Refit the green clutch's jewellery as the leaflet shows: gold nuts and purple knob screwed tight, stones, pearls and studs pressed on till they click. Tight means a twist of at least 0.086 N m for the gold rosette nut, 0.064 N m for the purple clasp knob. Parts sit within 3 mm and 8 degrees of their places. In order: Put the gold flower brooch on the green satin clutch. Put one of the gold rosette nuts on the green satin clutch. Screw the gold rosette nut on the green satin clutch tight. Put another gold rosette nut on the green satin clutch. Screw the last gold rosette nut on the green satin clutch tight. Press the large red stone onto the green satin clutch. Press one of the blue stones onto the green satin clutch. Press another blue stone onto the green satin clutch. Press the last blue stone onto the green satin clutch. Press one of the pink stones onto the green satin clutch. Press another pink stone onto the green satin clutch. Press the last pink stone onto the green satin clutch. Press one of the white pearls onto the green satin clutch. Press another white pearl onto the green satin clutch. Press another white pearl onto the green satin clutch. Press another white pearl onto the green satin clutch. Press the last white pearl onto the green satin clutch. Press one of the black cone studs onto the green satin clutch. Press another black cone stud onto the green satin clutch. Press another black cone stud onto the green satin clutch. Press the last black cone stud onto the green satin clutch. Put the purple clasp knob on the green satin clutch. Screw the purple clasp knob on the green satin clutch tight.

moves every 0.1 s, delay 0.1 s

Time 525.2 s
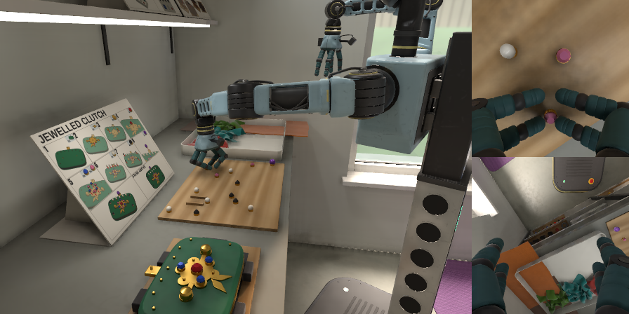C522 R588540578500600499438499422112t519434631i519566631m481566631r481434631e664483565 L476619514510599489423500436008t519512609i519487609m481487609r481512609e505545454

Lt500495500i500505500m500505500r500495500
Lt500495500i500505500m500499500r500500499
Li500505500m500499499r500500499
Lt500500498i500501498m500504497r500496497
Lt500499498i500503497m500506497r500494497
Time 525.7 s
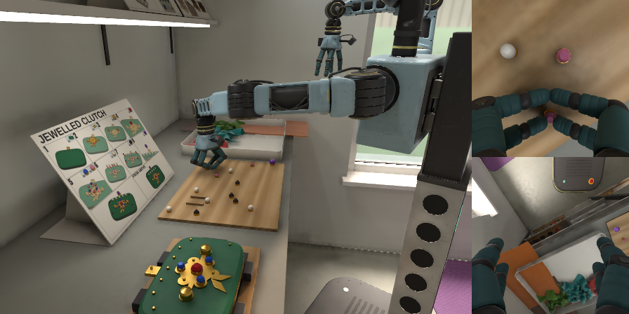C522 R588540578500600499438499422112t519434631i519566631m481566631r481434631e664483565 L476619514509599489423500436000t519506610i519493610m481489609r481511609e505545454

hold
Li500502498
Lt500499499
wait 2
L500498499
L501496498
L501492498
L501490498
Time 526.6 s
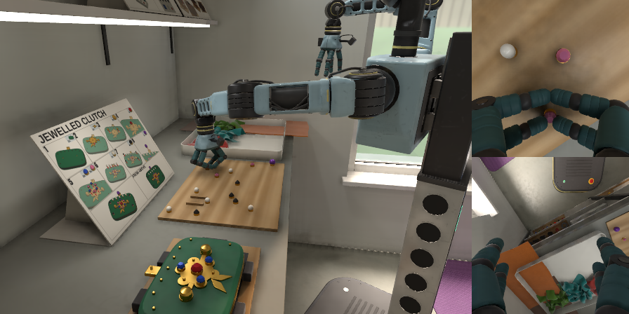C522 R588540578500600499438499422112t519434631i519566631m481566631r481434631e664483565 L476619514509599489423500436000t519506608i519493608m481489610r481510610e505545454

L501492499
L501495499
hold
hold
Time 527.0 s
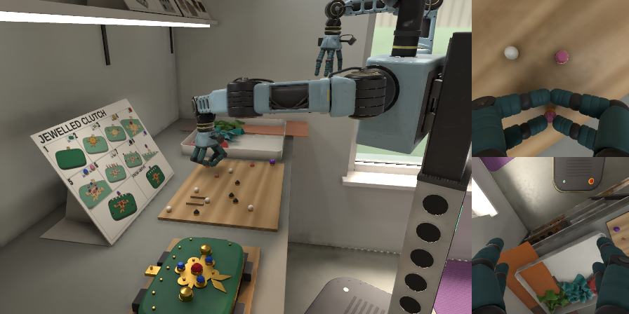C522 R588540578500600499438499422112t519434631i519566631m481566631r481434631e664483565 L476616514509599489423500436000t519506608i519493608m481489610r481510610e505543453

hold
L501496498
L501492495
L502488489
L502487482
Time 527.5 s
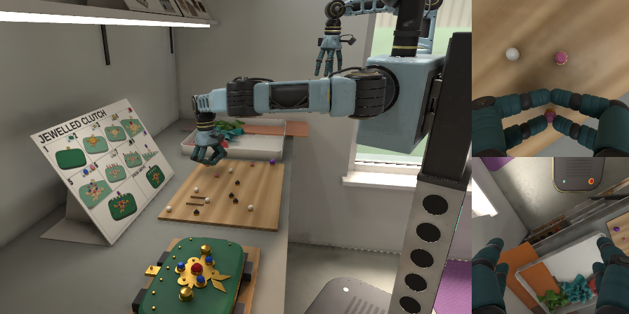C522 R588540578500600499438499422112t519434631i519566631m481566631r481434631e664483565 L476615513509599489423500436000t519506608i519493608m481489610r481510610e505543453

L503486474
L503486467500498499500
L504486459500496499500
L505486453500494499500e498489453
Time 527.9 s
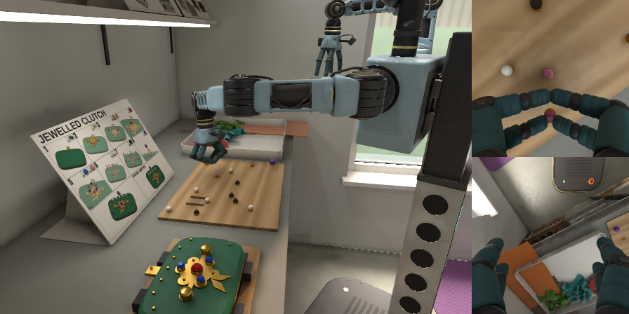C522 R588540578500600499438499422112t519434631i519566631m481566631r481434631e664483565 L476610505509599490424500435000t519506608i519493608m481489610r481510610e503540444

L507487449500493499500
L508487448499492499500
L509489448499492499500
L508490448499492499500
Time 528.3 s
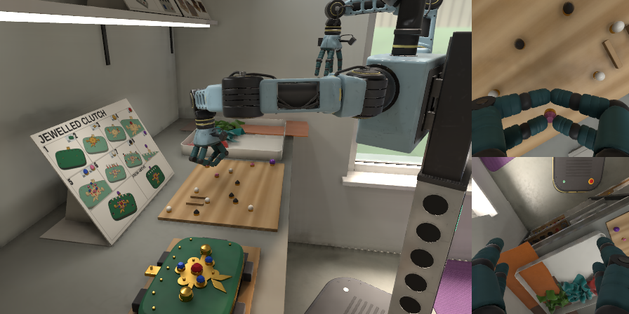C522 R588540578500600499438499422112t519434631i519566631m481566631r481434631e664482566 L478606489510599491429501430000t519506608i519493608m481489610r481510610e503537427

L507491447499492499500
L506491446499492499500
L507492447499492500500
L507493448500492500500
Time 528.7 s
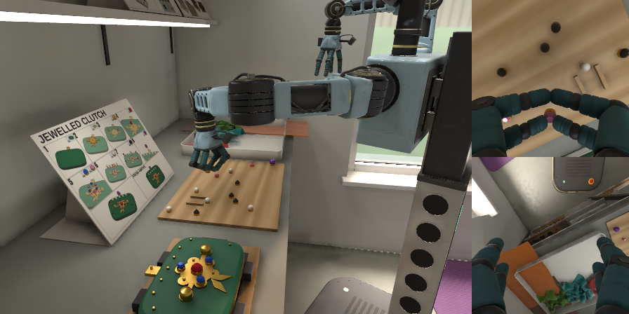C522 R588540578500600499438499422112t519434631i519566631m481566631r481434631e664482566 L480603472511599491435501424000t519506608i519493608m481489610r481510610e507536411

L508494449500492499500
L507494448499492499500
L507494448499492499500
L507494447499492500500
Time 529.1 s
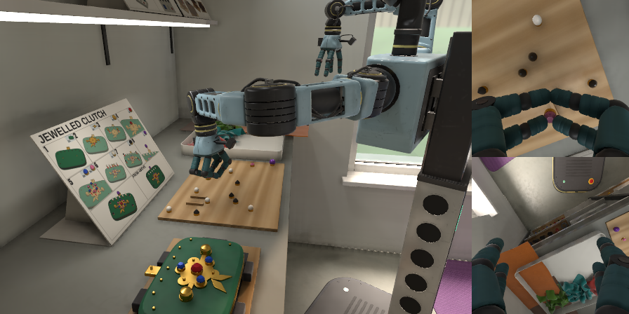C522 R588540577500600499438499422112t519434631i519566631m481566631r481434631e664482566 L483601456512599493442501418000t519506608i519493608m481489610r481510610e515537397

L507494447499492500500
L508494448499492500500
L508494449500493499500e534508471
L508493448500493499500e534509475
